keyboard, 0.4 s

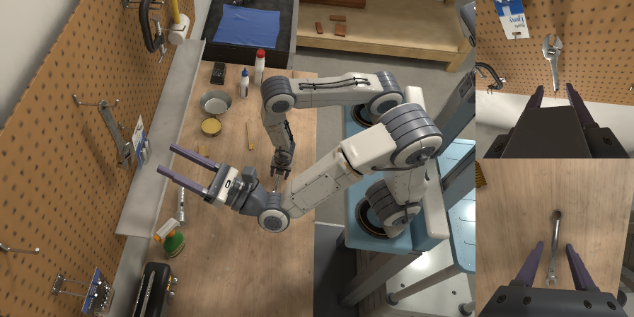R 204 1325 783, 3 99 13, 97 0 -25, 46. L -124 632 408, -89 -29 34, -35 0 -94, 46. Camera 1341, 2 84 55, 100 -2 0

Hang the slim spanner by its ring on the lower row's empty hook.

-
